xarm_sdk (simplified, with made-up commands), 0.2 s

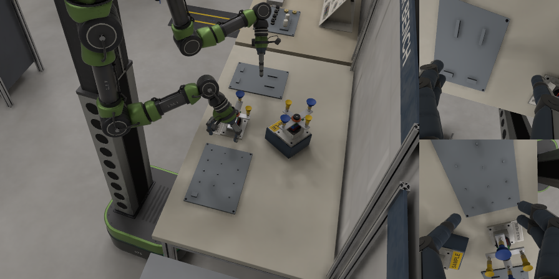R 402 -29 182, 0 0 -100, -99 10 0, 85, tips 0 -52 145, 12 50 146, -12 50 147. L 418 449 184, 9 7 -99, 28 -96 -4, 126, tips 0 75 146, 12 -74 146, -12 -74 146. Base. Camera 709 -1020 1374, -22 61 -76, 94 35 1
right.set_servo_cartesian([402.3, -28.5, 182.4, -180.0, 0.3, -95.9])
right.set_gripper_position(570)
right.move_thumb(0.0, -51.7, 145.4)
right.move_index(11.5, 50.1, 146.4)
right.move_middle(-11.5, 49.8, 147.0)
left.set_servo_cartesian([418.3, 449.4, 184.2, -177.5, -6.0, 16.1])
left.set_gripper_position(850)
left.move_thumb(0.0, 74.7, 145.9)
left.move_index(11.5, -74.0, 146.5)
left.move_middle(-11.5, -73.9, 146.4)
base.move(0.0, 0.0, 0.0)

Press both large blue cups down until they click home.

right.set_servo_cartesian([402.4, -32.5, 176.8, -180.2, 0.2, -96.2])
right.set_gripper_position(572)
right.move_thumb(0.0, -52.1, 146.1)
right.move_index(11.5, 49.8, 146.9)
right.move_middle(-11.5, 50.0, 147.0)
left.set_servo_cartesian([410.2, 373.9, 186.4, -179.3, -4.2, 12.8])
left.move_thumb(0.0, 74.6, 145.9)
left.move_index(11.5, -73.9, 146.6)
left.move_middle(-11.5, -74.3, 146.3)
base.move(0.1, -0.1, 0.0)
